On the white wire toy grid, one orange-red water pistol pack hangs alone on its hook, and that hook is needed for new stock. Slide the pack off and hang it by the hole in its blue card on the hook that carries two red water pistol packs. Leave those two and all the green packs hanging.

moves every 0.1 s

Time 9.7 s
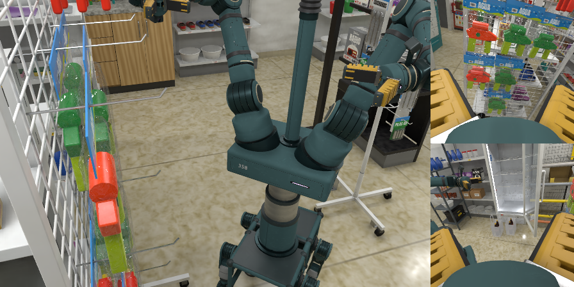C534 R465565521559507420419498441087e507577606 L577585438403507476476495597087e644570531

hold
R501501494501501500500
R503504486501502501500
R506507473502503501500
R509510460504505501500
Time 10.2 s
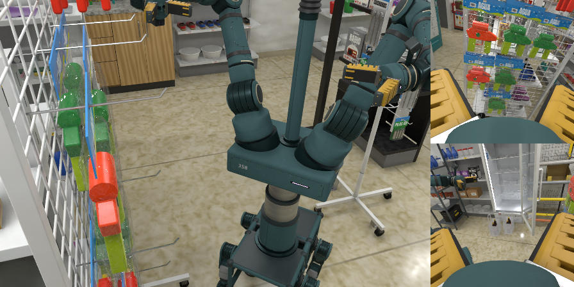C534 R467567513556509418418498443087e507576604 L577585438403507476476495597087e644570531

R511512450505506502500
R511513447505506502500
R511513446505507502500
R511513447505507502500
R512513446505507502500
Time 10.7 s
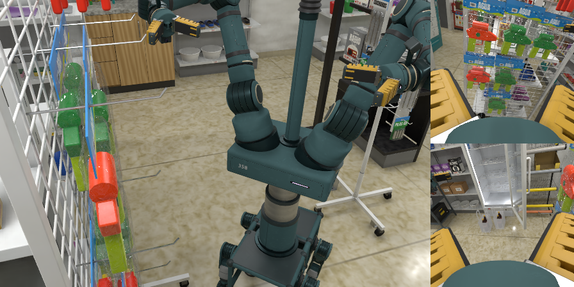C534 R473574486546519414412500453087e505570594 L577585438403507476476495597087e644570531

R512513446505507502500
R511513446505508502500
R511513446504508501500
R510513446503509501500
R509512446503510501500
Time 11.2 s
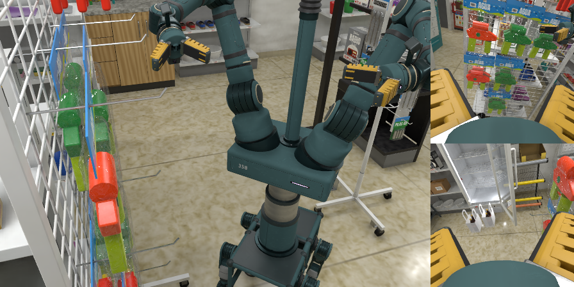C534 R479581457534527410406501465087e500565579 L577585438403507476476495597087e644570531

R509512445502510501500
R508513445501511501500
R507513444501512501500
R507513444500512501500
R506512444499512501500
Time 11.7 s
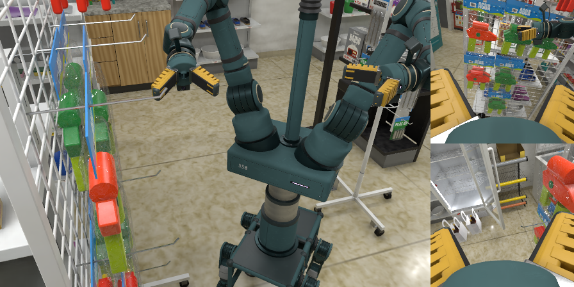C534 R483588429516530406401500484087e494562559 L577585438403507476476495597087e644570531

R506512445499513501500
R505512444498514500500
R504511445497514500500
R503512444497515500500
R503511444497516501500
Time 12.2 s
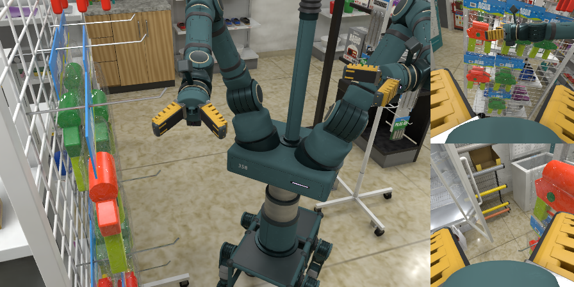C534 R486595400492527404400499508087e490565533 L577585438403507476475495597087e644570531

R503511444497516501500
R504511444497515500500
R503511444496515500500
R503512444496515501500
R499510448497513501500
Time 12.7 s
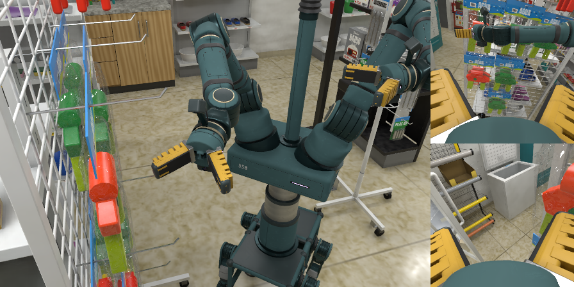C534 R487601371467523408406499534087e494577502 L577585438403507476475495597087e644570531

R493508451498511500500
R483505459498508500500
R475502469
R472499479
R474498486
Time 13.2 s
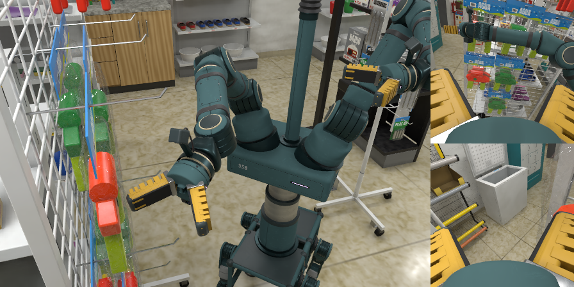C534 R477603354459522411409500542087e498593482 L577585438403507476476495597087e644570531

R478499490
R479499490
R480499492
R481500494
R486500497
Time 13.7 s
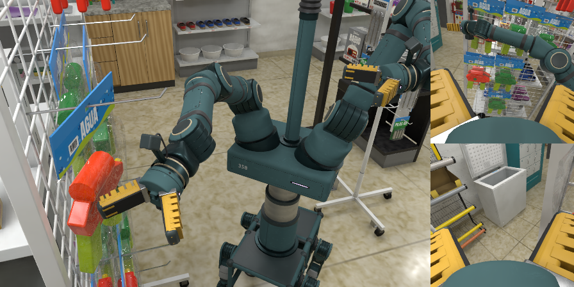C534 R467603350459521411409500542087e495603477 L577585438403507476476495597087e644570531

hold
hold
hold
hold
hold
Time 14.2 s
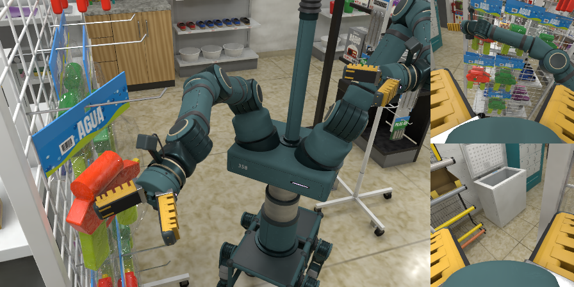C534 R466603350459521411409500542087e495604476 L577585438403507476476495597087e644570531

hold
hold
hold
R503499508500500500460
R507498518500500500460
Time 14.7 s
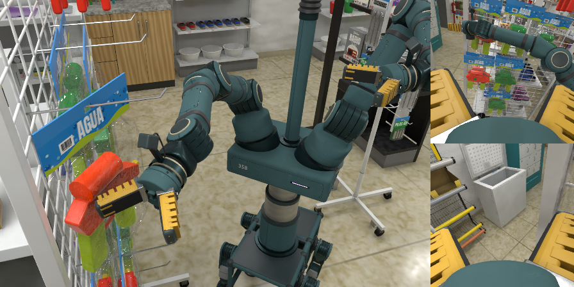C534 R467603352459521411409500542087e494602478 L577585438403507476476495597087e644570531

R511496532500500500460
R514497542
R515495546501500500460
R515492546501501499460
R513482543502502499500
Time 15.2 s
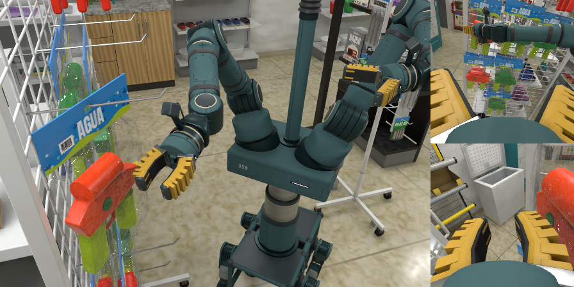C534 R474600374458521412410500543031e492580499 L577585438403507476476495597087e644570531

R510471538503503498500
R506460531504504498500
R504454524505505498500
R502451521505506498500
R502452520505506497500
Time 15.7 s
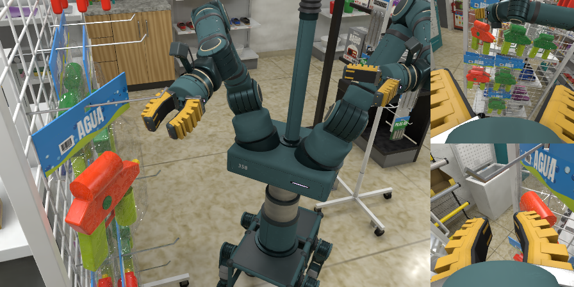C534 R476578388452528417414500550030e494571512 L577585438403507476476495597087e644570531

R499452520504505497500
R496453520505503497500
R487460519507499497500
R477467517508496496500
R468477513508492495500
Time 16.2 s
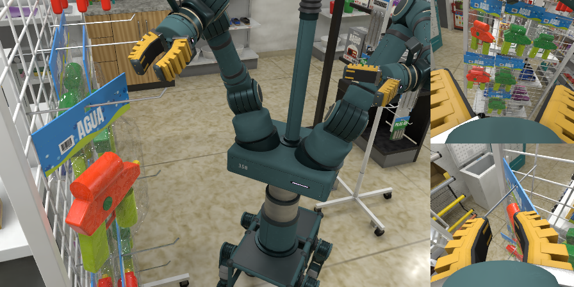C534 R470557398454540421413500550030e494570515 L577585438403507476476495597087e644570531

R465488509508489495500
R468496505507489496500
R477500502505492498500
R488500501503496499500
hold
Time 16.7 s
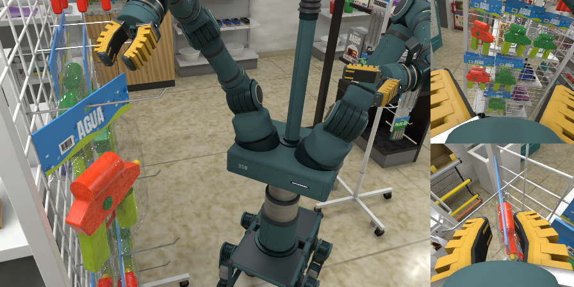C534 R458555400468550420407500537030e487575510 L577585438403507476476495597087e644570531

hold
hold
R498505495
R497510490
R496515487
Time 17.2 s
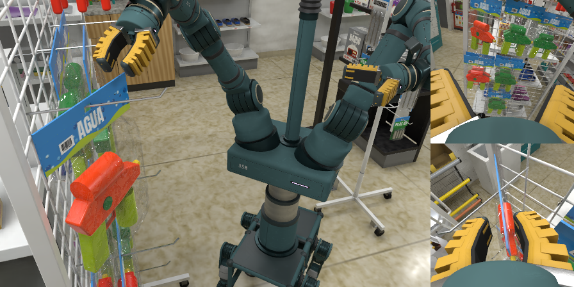C534 R457557398468550420407500538030e487576508 L577585438403507476476495597087e644570531

R496515488
R496514489
R497512490
R497512490
R497512490
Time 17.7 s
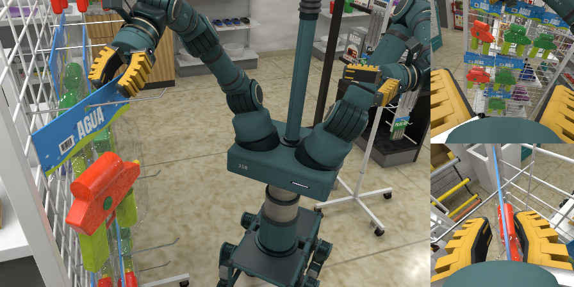C534 R455565392468550420407500538030e486579505 L577585438403507476476495597087e644570531

R496511491
R497509493
R498506496
hold
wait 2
R500499500500500500470
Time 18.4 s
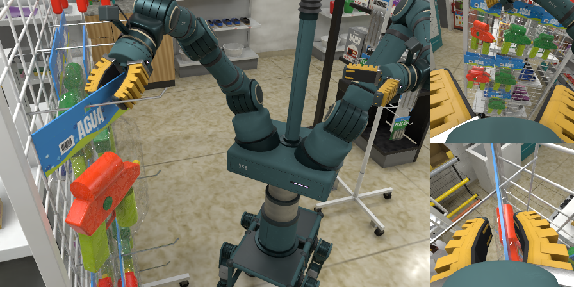C534 R454568389467550420407500538030e485580503 L577585438403507476476495597087e644570531

hold
R501500500
hold
hold
hold
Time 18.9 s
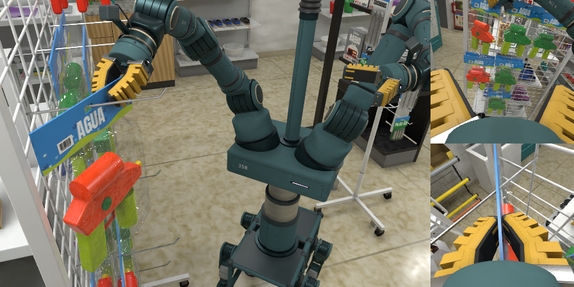C534 R455568390467550420407500538001e485580503 L577585438403507476476495597087e644570531

R502499500500499500500
R507496502
R515495505501498498500
R523495508502496496500
R527496510502494495500
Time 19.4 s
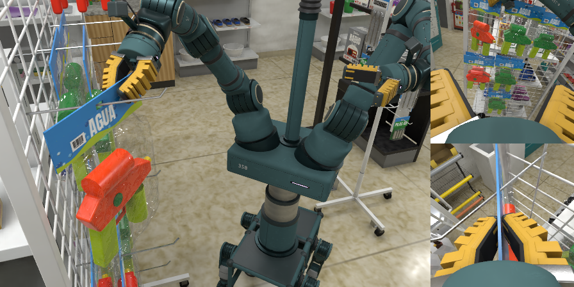C534 R460566391472552420406502535000e486578505 L577585438403507476476495597087e644570531

R528497510503494494500
R527497510503494494500
R528497510503494494500
R524498509502494495500
R518498507502496496500
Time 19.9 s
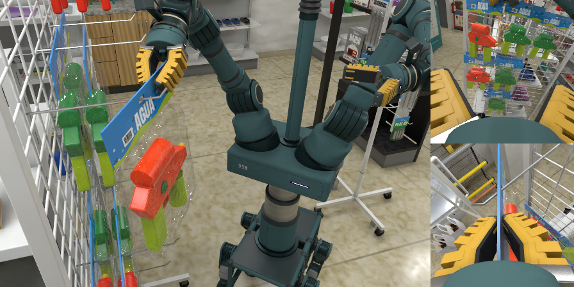C534 R473565396484558420404509526000e487575511 L577585438403507476476495597087e644570531

R511499504501497497500
R505499501
hold
R500499500500500500500
hold
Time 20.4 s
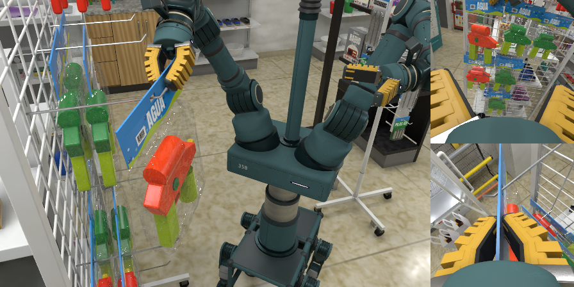C534 R477565398489560420403512522000e487574511 L577585438403507476476495597087e644570531

hold
R505499502
R509497503
R510494504
R509493503
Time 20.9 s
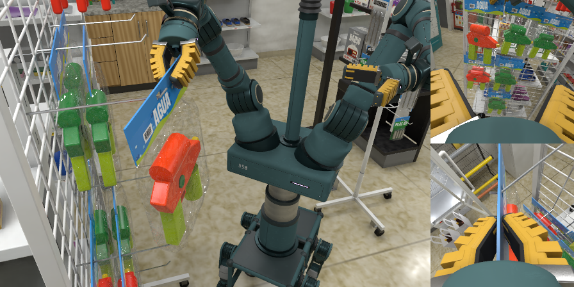C534 R480563399489560421403512522000e488574512 L577585438403507476476495597087e644570531

R508492502
R509492502
R514496504500501501500
R520500506500503501500
R529508507500506502500
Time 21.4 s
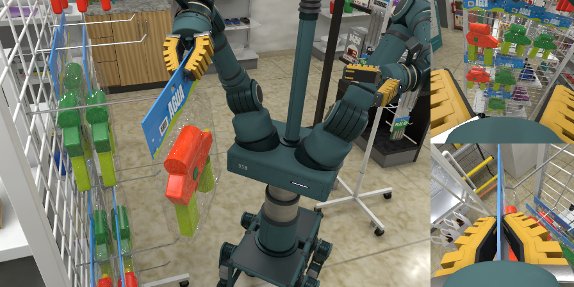C534 R487561400487560421404511524000e490571514 L577585438403507476476495597087e644570531

R534517508500507503500
R532531507500507502500
R523542505501506501500
R512551503501504501500
R506554501501503501500
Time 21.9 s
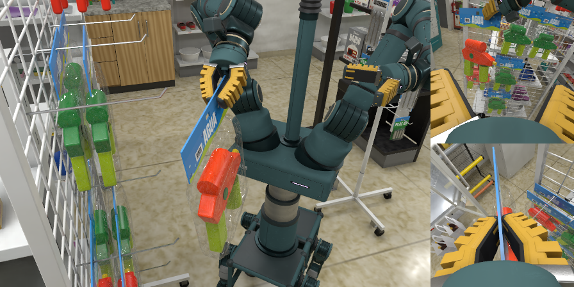C534 R500579403476559423407508535000e494567522 L577585438403507476476495597087e644570531

R504555501
R503554501500500500500
R500555501500497500500
R497555501500494499500
R495555502500491499500
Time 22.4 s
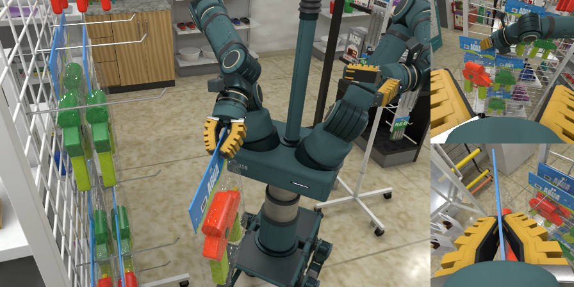C534 R501608403478559422406508533000e492567523 L577585438403507476476495597087e644570531

R492556502499489499500
R491554501499487498500
R490554501499486498500
R488550500499486498500
R486546500500487498500
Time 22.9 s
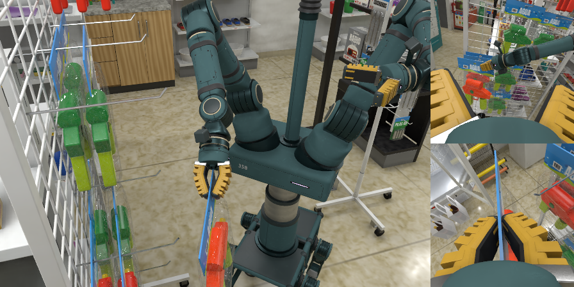C534 R496636404497557418401510511000e486571519 L577585438403507476476495597087e644570531

R480534498500488498500
R475520496500491498500
R476508495499493499500
R483501495499495499500
R490500498
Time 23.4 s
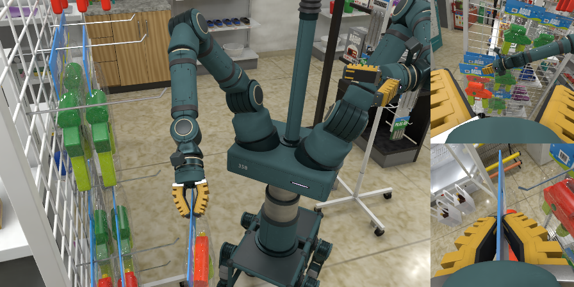C534 R486646402511557418401513496000e479577515 L577585438403507476476495597087e644570531

R496499499
hold
hold
hold
hold
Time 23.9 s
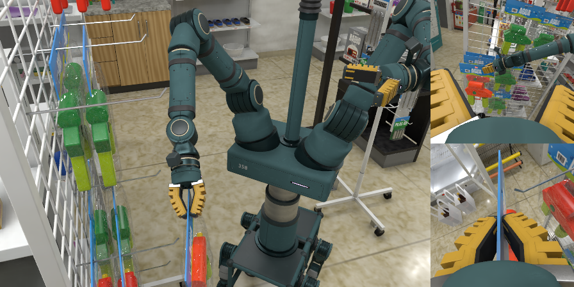C534 R484646401512557419401514495000e479577515 L577585438403507476476495597087e644570531

R496500498
R491501497
R489502496
R490502497
R492502498
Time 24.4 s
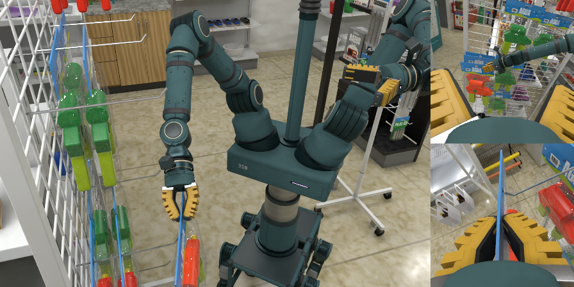C534 R480647400512557419401514495000e479578513 L577585438403507476476495597087e644570531

R493503498
R494504498
R494505498500499500500
R494505499
R494505499500499500500
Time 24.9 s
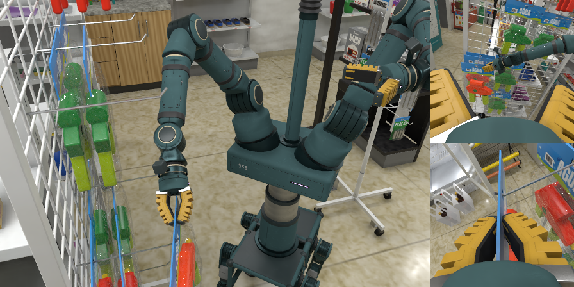C534 R476650399513557419401513494000e478580512 L577585438403507476476495597087e644570531

R492504498499498501500
R488503497499497502500
R485502496499496503500
R485500496498496503500
R484500496498496504500
